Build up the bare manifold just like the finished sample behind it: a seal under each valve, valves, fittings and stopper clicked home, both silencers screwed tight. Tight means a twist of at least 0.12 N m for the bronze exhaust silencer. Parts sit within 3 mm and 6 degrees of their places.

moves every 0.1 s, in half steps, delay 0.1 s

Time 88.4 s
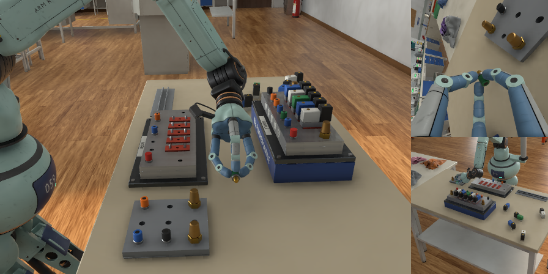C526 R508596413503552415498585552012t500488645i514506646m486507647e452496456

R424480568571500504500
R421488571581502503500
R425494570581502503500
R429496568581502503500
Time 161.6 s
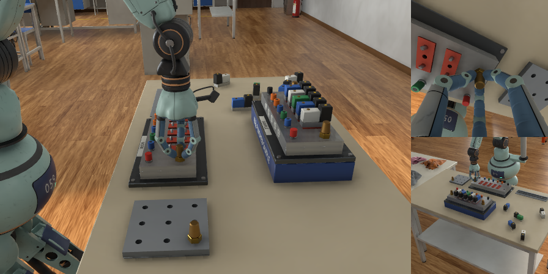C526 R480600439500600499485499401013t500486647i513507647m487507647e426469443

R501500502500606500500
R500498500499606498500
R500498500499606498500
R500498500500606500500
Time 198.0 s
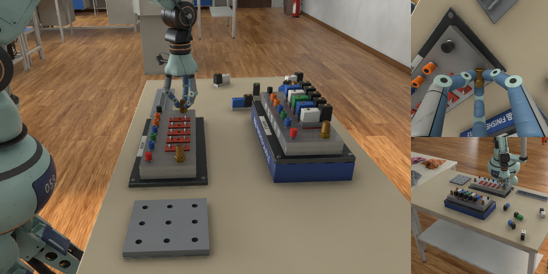C526 R478599511500600500597500523013t500485646i512507647m487507646e428476473

R499498503500604500500
R501498502499606498500
R501498502499606498500
R501498502502604499500
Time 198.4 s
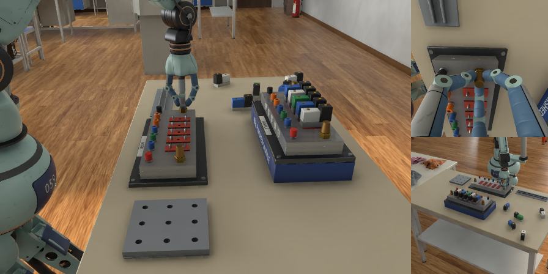C526 R477599511500600499584500446013t500486646i512507647m487507646e428476473

R501498502502604499500m518491489
R501498502499604498500
R501498502499604498500
R501498502500604500500
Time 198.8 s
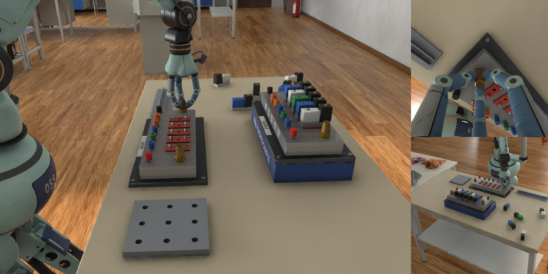C526 R477599511500600499521499402013t500486646i512508647m488508646e428476473

R500498500500606500500
R500498500500606500500
R499498503500582500500
R499498503500540500500
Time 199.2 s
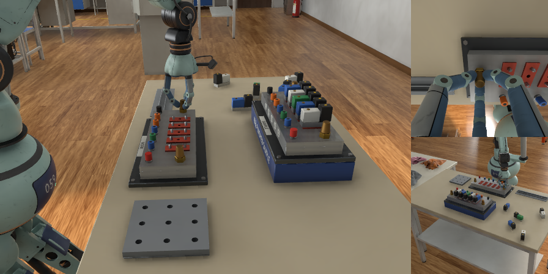C526 R478599511500600500447500415013t500486646i513507647m488508646e428476472

hold
hold
R500500500500494500500t500510495i486493492m513492492
R500500500500482500500t500503499i495497498m504497498
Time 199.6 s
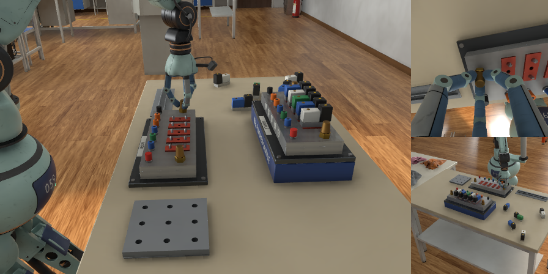C526 R478599511500600500439500421013t500486646i513507647m488508646e428476473

R500500500500452500500t500499500i501500500m499501500
R500500500500422500500t500497500i503501500m498502500
R498500501500404500500t500495500i505502500m496503500
R498500501501400502500t500493500i506503500m495504500
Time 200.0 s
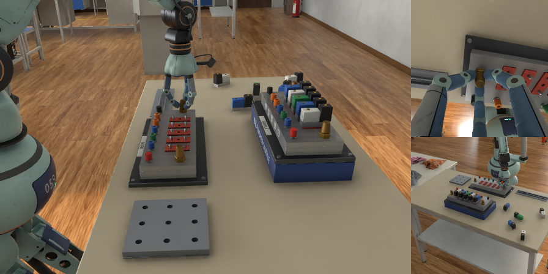C526 R478599511500600499478500402018t500484647i515509647m485509646e428476473

R500500500501400502500t500495500i505502499m496502500
R502500499500398500500i502501499
R500500500500400500500
R500500500501398502500
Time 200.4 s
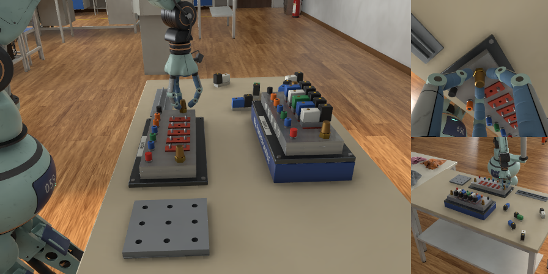C526 R477599511500600499551499414028t500478647i519511646m481511646e428476473

R500500500501398502500
R500500500500398500500
R500500500500398500500
R500500500500400500500
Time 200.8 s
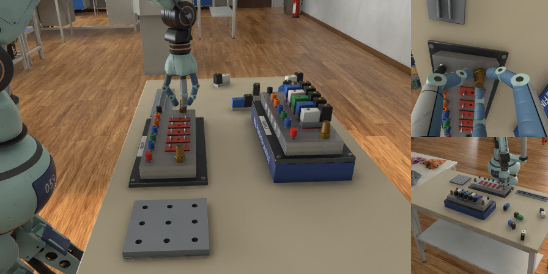C526 R477599511500600499597500476028t500478647i519511646m481511646e428476473

R500500500501398502500
R500500500501396502500
R502500499500400500500
R500500500500400500500
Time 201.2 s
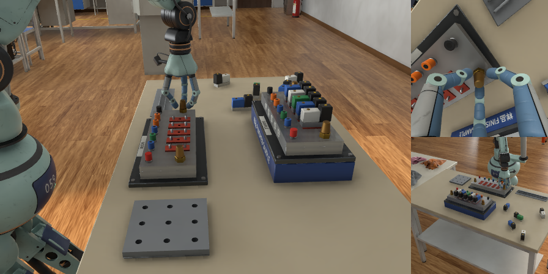C526 R477599511500600500587500550028t500478647i519511646m481511646e428476473

R500500500500398500500
R500500500500398500500
R500500500500398500500
R500500500500396500500
